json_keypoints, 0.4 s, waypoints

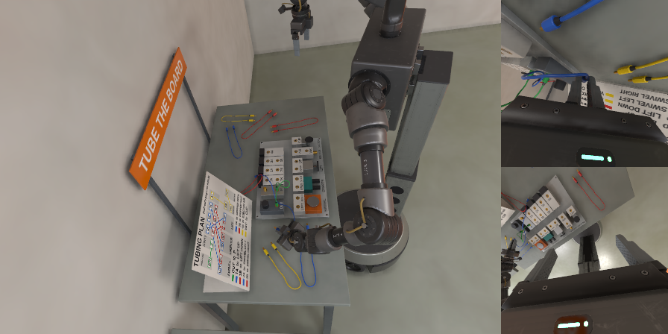R 380 -67 1403, 0 0 -100, 0 -100 0, 110. L 298 536 912, 69 -33 -65, 29 94 -17, 12. Base. Camera -26 1034 2083, 39 -51 -77, -89 -41 -18
{"right": {"points": [380.4, -66.8, 1522.6, 380.4, -1.8, 1402.6, 380.4, -131.8, 1402.6]}, "left": {"points": [215.2, 575.6, 989.3, 302.3, 551.2, 909.0, 293.2, 521.5, 914.2]}, "base": [0.0, 0.0, 0.000]}

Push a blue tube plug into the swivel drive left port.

{"right": {"points": [381.0, -66.7, 1522.5, 381.0, -1.7, 1402.5, 381.0, -131.7, 1402.5]}, "left": {"points": [242.5, 607.1, 1057.1, 298.7, 541.0, 973.6, 301.3, 527.7, 988.3]}}
